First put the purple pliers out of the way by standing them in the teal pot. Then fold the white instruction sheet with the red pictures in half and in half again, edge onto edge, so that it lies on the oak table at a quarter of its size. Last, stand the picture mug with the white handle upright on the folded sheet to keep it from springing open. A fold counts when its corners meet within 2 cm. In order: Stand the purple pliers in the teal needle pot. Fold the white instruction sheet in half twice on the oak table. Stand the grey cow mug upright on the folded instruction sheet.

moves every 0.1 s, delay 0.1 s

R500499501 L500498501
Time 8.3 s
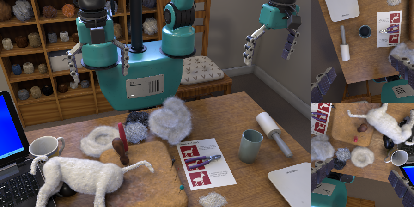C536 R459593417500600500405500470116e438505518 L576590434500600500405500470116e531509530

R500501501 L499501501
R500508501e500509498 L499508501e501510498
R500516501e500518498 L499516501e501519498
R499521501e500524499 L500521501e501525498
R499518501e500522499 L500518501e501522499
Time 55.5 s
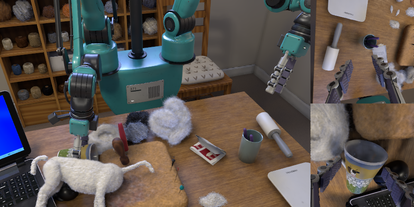C536 R436661409484599495498495400091e440526478 L590613437472593477428464441046e542519527

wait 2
R499499500500500500460
R499499500500500500460
R499499500500500500460
R500498501
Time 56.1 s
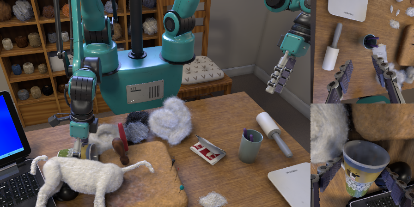C536 R435663409484599495498495400091e440527476 L590613437472593477428464441046e542519527

R500498501
hold
R500499501500500500460
R500499501500500500490
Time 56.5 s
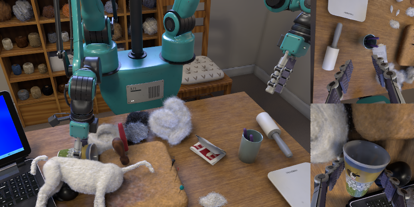C536 R436663409484599495498495400074e440527476 L590613437472593477428464441046e543519527

R500499501500500500490
R499499501500500500490
R499498501
R495491501
R490482501
R488469503
R489458505
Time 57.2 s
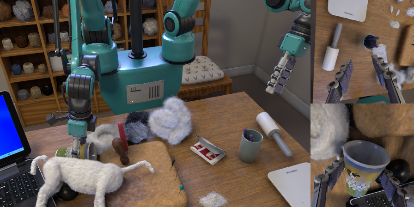C536 R434660409484599496498495400074e440526478 L590613436472593477428464441046e543519527

R492449507
R495444508
R496443509
R497445510
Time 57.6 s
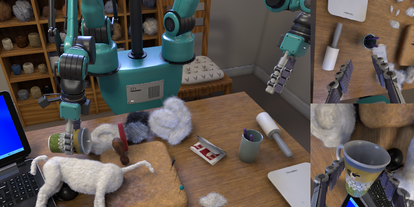C536 R431645411484599496498495400074e438520490 L590613437472593477428464441046e543519527

R497453508
R498464507
R498478504
hold
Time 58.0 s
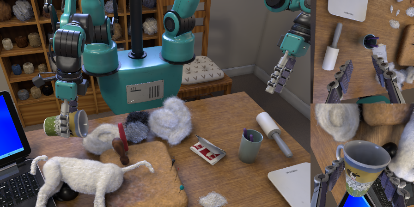C536 R431631414484599495498495400074e437515504 L590613437472593477428464441046e543519527

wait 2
R500497501
hold
R502495501499501499500
R512485503495506496500
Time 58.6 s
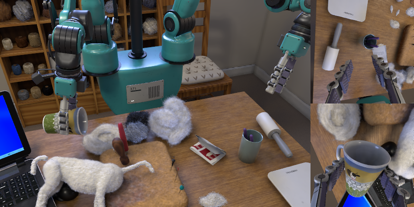C536 R431629414484599495498495400074e437515506 L590613437472593477428464441046e543519527

R524473505489512492500
R537460508483518488500
R546452510480522486500
R552452510478525484500
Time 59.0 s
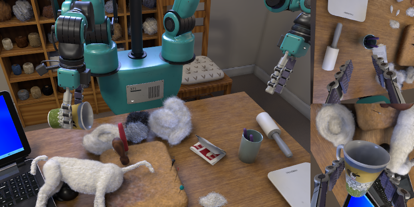C536 R437623414490599488487486402074e437513515 L590613436472593477428464441046e543519527

R556456510477526483500
R559464511476526482500
R561472511476526482500
R564482512476525481500
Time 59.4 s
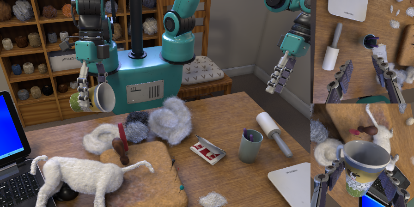C536 R454609417499594465457468415074e434513537 L590613437472593477428464441046e543519527

R566489512476525481500
R567495513476525482500
R568498513476525482500
R569500514476525482500
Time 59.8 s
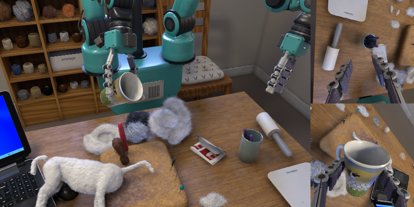C536 R474605421501581441430459442074e426515544 L590613437472593477428464441046e543519527

R570500513476525481500
R570500514476525481500
R570502514477525481500
R570507515478524482500
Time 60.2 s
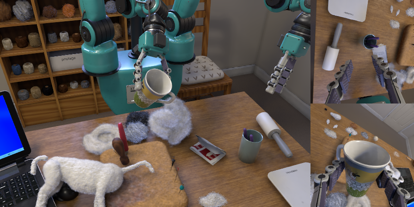C536 R496606424495563422410463476074e431513529 L590613437473593477428464441046e543519527

R569513515479523483500
R567522515481521485500
R564530515483519487500
R560537514486516489500
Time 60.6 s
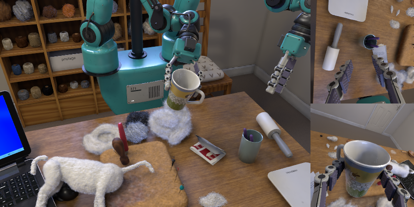C536 R518610429483544412403478507074e460516515 L590613437473593477428464441046e543519527

R557542513488514490500
R554545512490512491500
R552544512491511492500
R543538511493509494500
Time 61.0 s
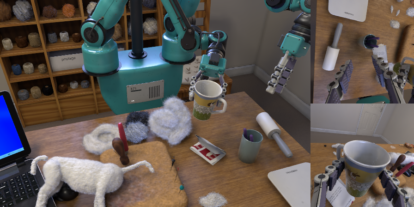C536 R537623432473533410404492526074e489532509 L590613437472593477428464441046e542519527

R533528508494506495500
R519516505
R509507503
R502502502500501499500
